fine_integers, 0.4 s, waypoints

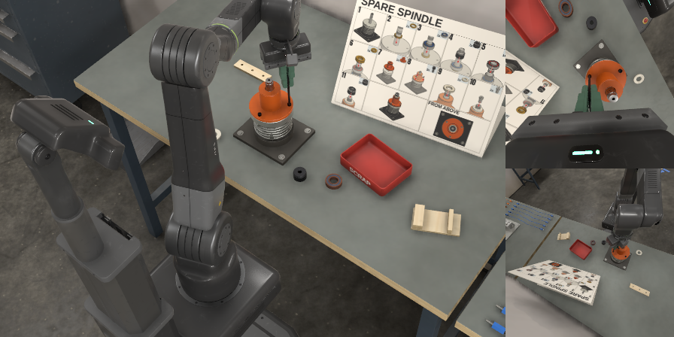R 490 92 198, 0 -1 -100, -81 58 0, 4. Base. Camera -405 -671 1349, 43 45 -78, 64 -77 -9
48970,9163,19799,14340,-27871,72,437,0,0,0

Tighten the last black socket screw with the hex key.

49091,8769,19374,372,-31355,72,6,-12,-2,3
